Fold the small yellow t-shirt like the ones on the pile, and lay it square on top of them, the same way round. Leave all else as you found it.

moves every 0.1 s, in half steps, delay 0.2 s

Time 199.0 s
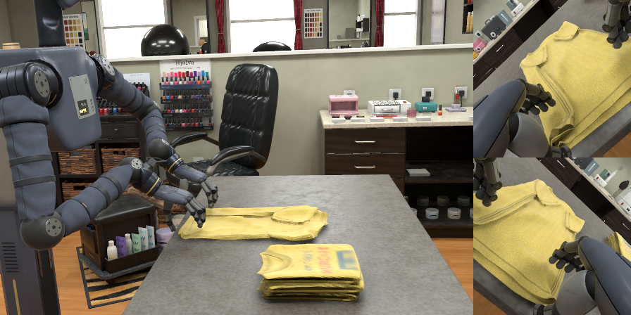C513 R459627592516599502599484503064t515507624i521587626m504586625r488587622l472589609e386600521 L466627635515599493406516531063t515493624i521414626m504414626r488413622l472411609e416563723

R487506501501502513500 L487506501504496512500
R484504502499502509500 L483502501502498508500
R480502501 L480500501
R476502504 L476500504
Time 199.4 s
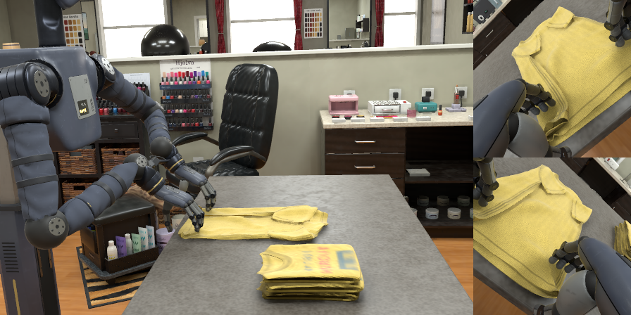C513 R457629592506600503600494500064t515507624i521587626m504586625r488587622l472589609e387601523 L463629635505600496404506529064t515493624i521414626m504414626r488413622l472411609e419564721

R471500505502500501500 L471500505501500503500
R468500505501500503500 L468500505
R468502505 L471500505
R468500505501500503500 L469500504499500502500
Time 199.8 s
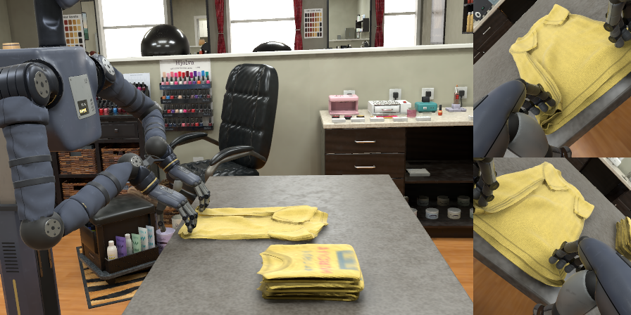C513 R451629593504600503600496499064t515507624i521587626m504586625r488587622l472589609e384601524 L457629636503600496404504529064t515493624i521414626m504414626r488413622l472411609e417564722

R468500505e486500496 L468502505501500503500
R472500503 L470502506
R475500502499500502500 L472502506501500503500
R478502505501500503500 L478500505
